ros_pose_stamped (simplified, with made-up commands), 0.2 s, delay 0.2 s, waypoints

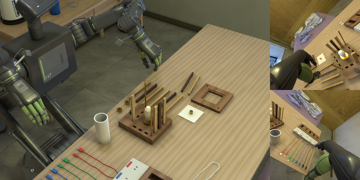R 368 -326 307, 0 0 -100, 100 0 0, 96, tips 15 -12 123, 21 106 124, 4 106 125, -13 107 122, -28 104 102. L 511 192 250, 0 13 -99, -100 -4 0, 12, tips 15 -28 124, 15 -66 125, 7 -44 74, -10 -40 66, -22 -39 60. Base. Camera 1195 -809 1128, -47 61 -64, 80 59 -3
right_pose: {position: {x: 0.3679, y: -0.3263, z: 0.3065}, orientation: {x: -0.708, y: -0.706, z: 0.000, w: 0.001}}
right_gripper: {position: 0.0960}
right_thumb: {thumb_x: 0.0150, thumb_y: -0.0120, thumb_z: 0.1231}
right_index: {index_x: 0.0211, index_y: 0.1056, index_z: 0.1242}
right_middle: {middle_x: 0.0040, middle_y: 0.1062, middle_z: 0.1253}
right_ring: {ring_x: -0.0125, ring_y: 0.1067, ring_z: 0.1216}
right_little: {little_x: -0.0281, little_y: 0.1044, little_z: 0.1022}
left_pose: {position: {x: 0.5107, y: 0.1916, z: 0.2500}, orientation: {x: -0.721, y: 0.690, z: 0.048, w: 0.047}}
left_gripper: {position: 0.0122}
left_thumb: {thumb_x: 0.0148, thumb_y: -0.0278, thumb_z: 0.1241}
left_index: {index_x: 0.0148, index_y: -0.0661, index_z: 0.1254}
left_middle: {middle_x: 0.0067, middle_y: -0.0440, middle_z: 0.0743}
left_ring: {ring_x: -0.0101, ring_y: -0.0401, ring_z: 0.0660}
left_little: {little_x: -0.0215, little_y: -0.0392, little_z: 0.0595}
base: {forward: 0.0000, left: 0.0000, turn_left: 0.000}

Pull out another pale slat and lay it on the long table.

right_pose: {position: {x: 0.3680, y: -0.3267, z: 0.3065}, orientation: {x: -0.708, y: -0.707, z: 0.000, w: 0.001}}
left_pose: {position: {x: 0.5080, y: 0.1013, z: 0.2469}, orientation: {x: -0.696, y: 0.698, z: 0.119, w: 0.120}}
left_gripper: {position: 0.0126}
left_thumb: {thumb_x: 0.0148, thumb_y: -0.0277, thumb_z: 0.1241}
left_index: {index_x: 0.0146, index_y: -0.0659, index_z: 0.1254}
left_middle: {middle_x: 0.0067, middle_y: -0.0441, middle_z: 0.0745}
left_ring: {ring_x: -0.0102, ring_y: -0.0410, ring_z: 0.0659}
left_little: {little_x: -0.0212, little_y: -0.0388, little_z: 0.0581}
base: {forward: 0.0000, left: 0.0003, turn_left: 0.000}
